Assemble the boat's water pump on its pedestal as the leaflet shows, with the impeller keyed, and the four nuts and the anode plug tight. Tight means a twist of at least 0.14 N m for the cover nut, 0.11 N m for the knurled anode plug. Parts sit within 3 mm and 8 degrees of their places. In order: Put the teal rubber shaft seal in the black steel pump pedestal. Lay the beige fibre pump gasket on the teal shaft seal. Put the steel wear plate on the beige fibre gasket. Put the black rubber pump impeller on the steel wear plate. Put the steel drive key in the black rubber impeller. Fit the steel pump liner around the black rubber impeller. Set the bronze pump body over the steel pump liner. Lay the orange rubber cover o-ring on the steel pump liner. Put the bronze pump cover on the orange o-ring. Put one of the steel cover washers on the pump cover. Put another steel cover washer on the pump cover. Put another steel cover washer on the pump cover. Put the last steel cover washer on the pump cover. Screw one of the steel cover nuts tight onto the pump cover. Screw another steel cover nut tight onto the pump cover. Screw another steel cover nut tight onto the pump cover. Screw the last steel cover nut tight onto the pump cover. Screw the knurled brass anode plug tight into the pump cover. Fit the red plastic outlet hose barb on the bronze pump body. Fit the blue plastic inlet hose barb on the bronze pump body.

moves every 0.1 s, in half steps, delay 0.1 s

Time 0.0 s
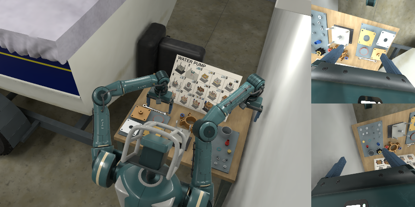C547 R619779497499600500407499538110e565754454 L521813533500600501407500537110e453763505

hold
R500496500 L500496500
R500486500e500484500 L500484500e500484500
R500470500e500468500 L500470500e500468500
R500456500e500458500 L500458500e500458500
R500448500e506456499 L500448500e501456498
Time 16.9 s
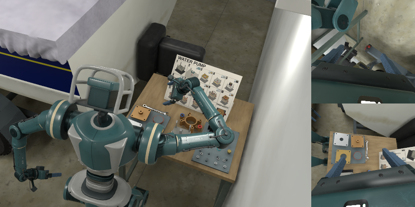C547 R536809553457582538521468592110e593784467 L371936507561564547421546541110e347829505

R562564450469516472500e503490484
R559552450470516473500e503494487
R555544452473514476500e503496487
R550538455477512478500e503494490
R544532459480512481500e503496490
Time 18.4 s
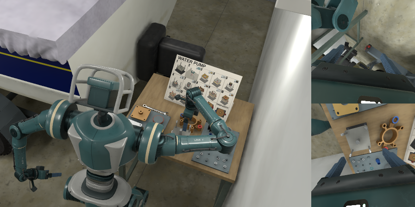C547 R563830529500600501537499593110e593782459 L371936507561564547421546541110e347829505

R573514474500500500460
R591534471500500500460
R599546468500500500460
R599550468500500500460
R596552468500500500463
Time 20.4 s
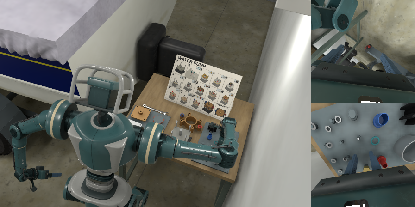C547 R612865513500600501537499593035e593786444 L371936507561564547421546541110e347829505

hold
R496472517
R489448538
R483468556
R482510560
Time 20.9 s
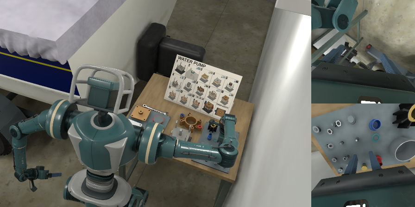C547 R611858518500600501537499593035e593786448 L371936507561564547421546541110e347829505

R490534541500502500500
R499536514
R500522500501500498500
hold
R500500500
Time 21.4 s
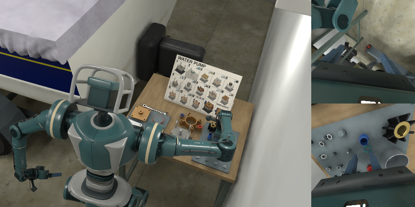C547 R609865525500600501538499593035e593788454 L371936507561564547421546541110e347829505

hold
hold
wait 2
R500466503
R499438507
R498466522
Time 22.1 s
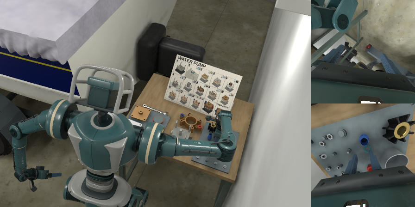C547 R609860525500600501538499593035e593787453 L371936507561564547421546541110e347829505

R497520532
R498546524
R499540507
R500524497
R500508500500500500500
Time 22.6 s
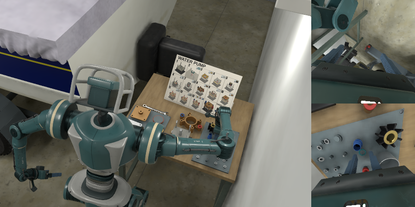C547 R608865530500600501538499593035e593790459 L371936507561564547421546541110e347829505

hold
hold
hold
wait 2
R498516499
R498530496
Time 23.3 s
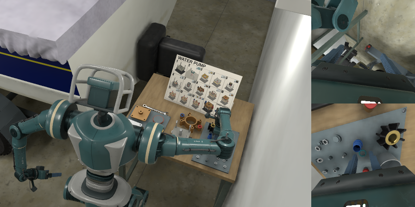C547 R608865530500600501538499593035e593790459 L371936507561564547421546541110e347829505

R498526496
hold
hold
R500500500500500500497
hold
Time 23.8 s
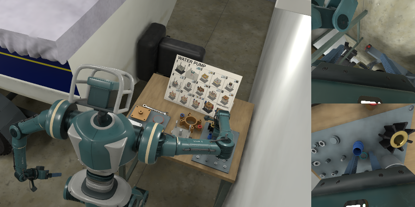C547 R608869529500600501538499593034e593791459 L371936507561564547421546541110e347829505

R500500500500500500497
hold
R500500500500500500497
hold
R500500500500500500497
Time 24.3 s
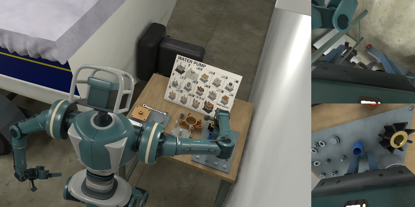C547 R608869529500600501538499593026e593791459 L371936507561564547421546541110e347829505

hold
R500498500
R500486500
R500476500
R499476502
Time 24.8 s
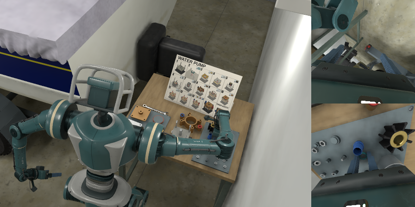C547 R608867529500600501538499593024e593790459 L371936507561564547421546541110e347829505

R499482502
hold
hold
hold
R498470499
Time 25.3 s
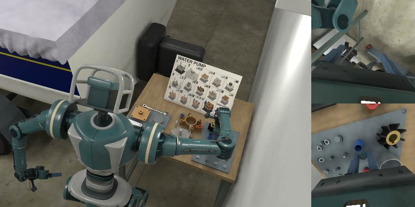C547 R608864529500600501538499593024e593790458 L371936507561564547421546541110e347829505

R490440500
R466428500
R439438499
R419450498
R410460496
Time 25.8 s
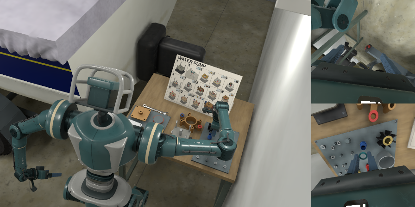C547 R599850529500600501538499593024e594786454 L371936507561564547421546541110e347829505

R408460499e502488501
R405458502e501488511
R402460502
R400472498
R402492497
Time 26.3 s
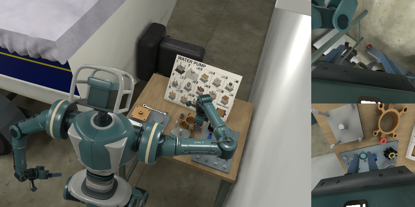C547 R573839529501600501538499593024e594784457 L371937507561564547421546540110e347829505

R412514497
R433522499
R457522501
R479516501
R493510499
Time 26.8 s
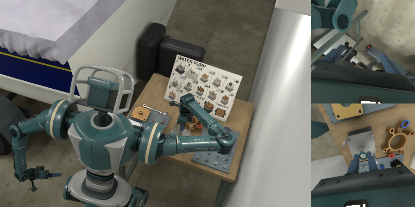C547 R555843528500600501538499593024e593786463 L371936507561564547421546541110e347829505

R500506500
R503506500
R503506500
R501504498
R500502500
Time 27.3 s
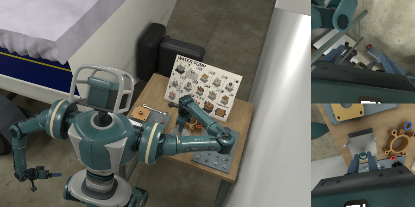C547 R555844528500600501538499593024e593787463 L371936507561564547421546541110e347829505

hold
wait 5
R500502500
R500506500
R500514500
R500522500
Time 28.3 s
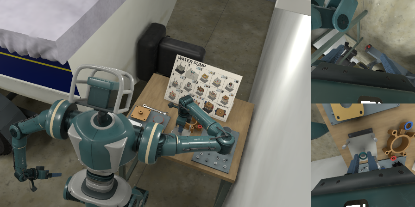C547 R555845528500600501538499593024e593787463 L371936507561564547421546541110e347829505

R500538503
R500554503
R500556503
R502546504
R500530503
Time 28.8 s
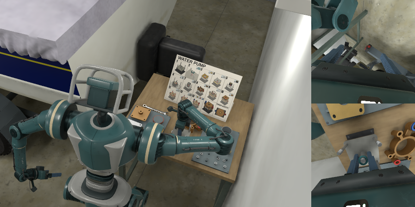C547 R555854528500600501538499593025e593790464 L371937507561564547421546541110e347829505

hold
hold
hold
hold
R503506503500500500509
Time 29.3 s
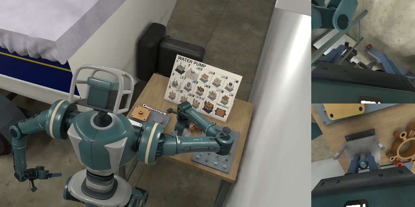C547 R555856528500600501538499593024e593790464 L371937507561564547421546541110e347829505

hold
hold
hold
hold
hold
R500490497
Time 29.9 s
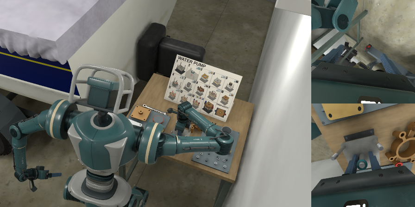C547 R555856529500600501538499593033e593790464 L371936507561564547421546541110e347829505

R500478497498500499500e502484501
R501474498492500488500e498486524
R503480497483500476500
R501484498481500469500
R501482498481500469500
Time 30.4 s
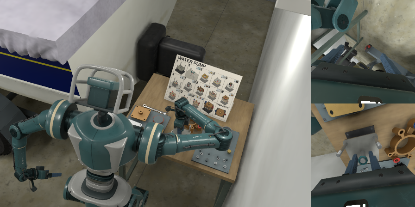C547 R555851528514599492538502593033e591788472 L371936507561564547421546541110e347829505

R503480500481500469500
R503482500482500472500
R500488500490500481500
R500496500
R501500498498500499500
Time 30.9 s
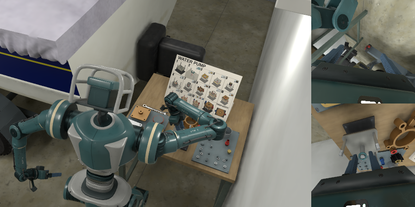C547 R556848528533592481538505592033e588788484 L371936507561564547421546541110e347829505

R500502500
hold
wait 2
R498500499
R497500497500500500497
hold
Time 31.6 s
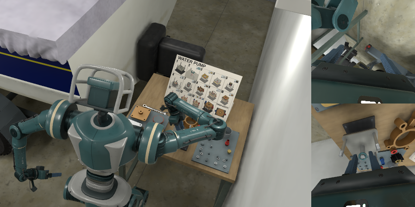C547 R555848528533592480539506592033e588788484 L371936507561564547421546541110e347829505

R500500500500500500497
hold
R500500500500500500497
hold
R498500499500500500497
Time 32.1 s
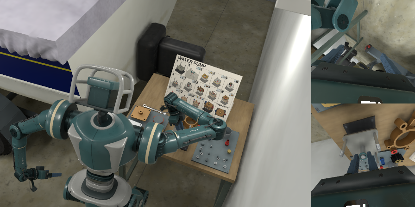C547 R555848528533592480539506592025e588788484 L371936507561564547421546541110e347829505

hold
hold
R498500499503500505500
R498500499508500512500
R500500500510500519500
R500500500512500520500
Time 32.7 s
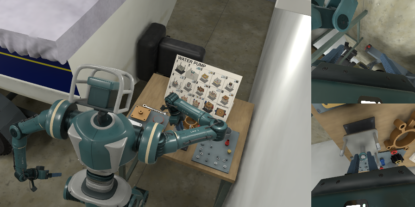C547 R555848528528595484538504592024e589788479 L371936507561564547421546541110e347829505

R500500500513500521500
R500498500513500521500
R500498500513500521500
R499500502512500520500
R500500500510500519500
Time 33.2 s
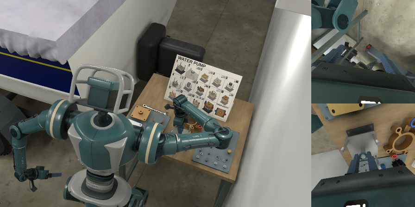C547 R555847528509600496538500593024e592787467 L371936507561564547421546541110e347829505

R500500500509500515500
R500500500506500508500
hold
hold
hold
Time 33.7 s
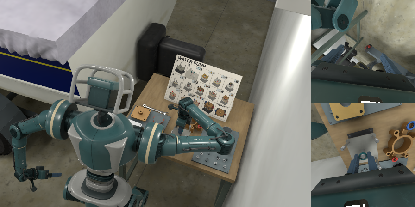C547 R555847528500600501538499593024e593787463 L371936507561564547421546541110e347829505

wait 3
R500510500
R500520500
R500530500
R500534500
R501532498
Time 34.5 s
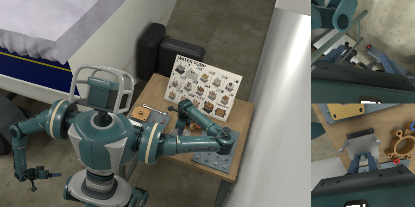C547 R555853528500600501538499593024e593789463 L371936507561564547421546541110e347829505

R501522498
R501512498
hold
hold
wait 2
R501500498500500500509
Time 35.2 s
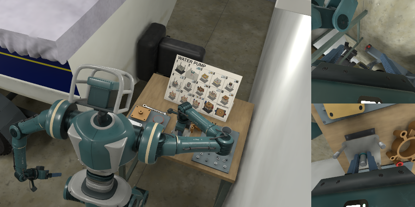C547 R555856528500600501538499593024e593790463 L371937507561564547421546541110e347829505

hold
hold
hold
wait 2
R496466502
R493430502
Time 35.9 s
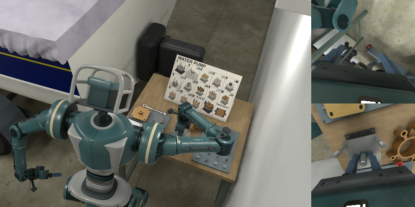C547 R555856528500600501538499593033e593789463 L371936507561564547421546541110e347829505

R486410504
R472412508500502500500
R438442519499504502500e491484558
R405480531497504500540e483496590
R390506536498504499540e471506608
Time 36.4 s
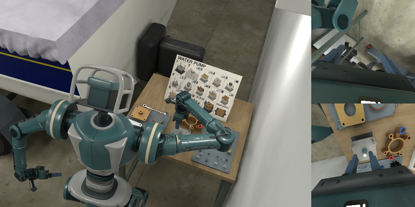C547 R546837531500600501539499592033e591785474 L371936507561564547421546541110e347829505

R395520533500504500540e463514602
R414546525502504501540e468520577
R436574518500502500540e467538559
R453588513500502500540e474542541
R463590511502502501535
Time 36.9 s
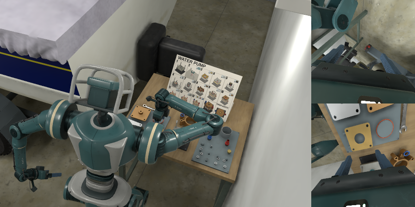C547 R523848538501600501542499591080e582792494 L371936507561564547421546541110e347829505

R476570507
R487546503
R496522499
R498508499
hold
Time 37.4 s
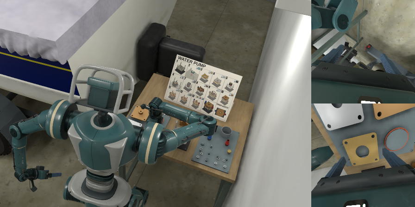C547 R518862539500600501543499590110e580798496 L371936507561564547421546541110e347829505

hold
hold
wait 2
R496512502
R493526502
R493530502
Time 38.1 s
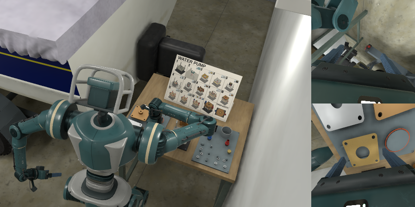C547 R517865539500600501543499590110e579799497 L371936507561564547421546541110e347829505

R497524500
hold
R500504500
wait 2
R500500500500498500496
hold
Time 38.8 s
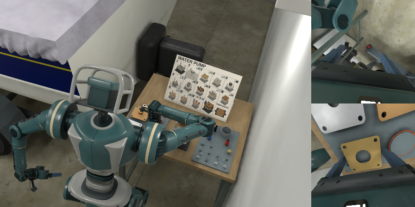C547 R517868539500600501543499590110e578801497 L371936507561564547421546541110e347829505

R500500500500500500496
R500500500500500500496
hold
R500500500500500500496
hold
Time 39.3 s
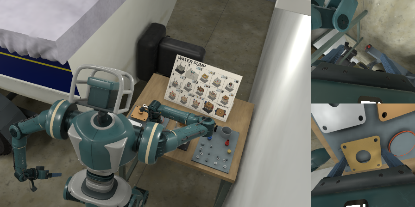C547 R517868539500600501542499591100e578801497 L371936507561564547421546541110e347829505

R500500500500500500496
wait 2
R500496500
R500486500
R501474498
R501474498
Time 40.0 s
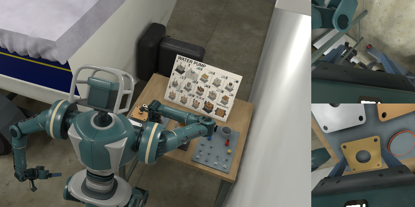C547 R517866539500600502542499591099e579800497 L371936507561564547421546541110e347829505

R501482498
hold
hold
hold
R507472498
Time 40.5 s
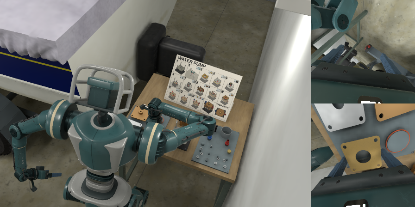C547 R517863539500600501542499591099e579799497 L371936507561564547421546541110e347829505

R517442496
R532422490
R543418486497498500500
R558422483
R571432480498498499500
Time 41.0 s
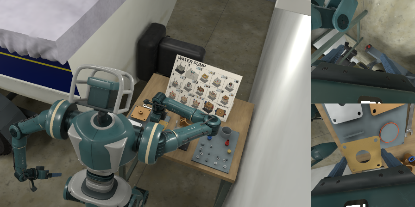C547 R525846536500600501541499591099e585789489 L371936507561564547421546541110e347829505

R584458476500496500500
R591482474500496500500
R593496473500496500500
R586500475
R565504481498498499500
